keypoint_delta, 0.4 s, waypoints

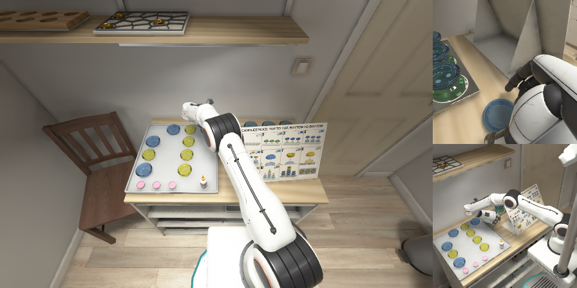R 73 784 685, 40 85 34, 65 0 -76, 67, tips 22 6 177, 21 126 178, 9 62 105, -14 58 94, -30 55 85. Base. Head 0 50. Camera 828, 0 77 64, 100 0 0

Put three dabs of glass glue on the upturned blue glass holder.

R500467501482512482489505500t500500500i500499500m500500500r500500499l500500500 B500500500
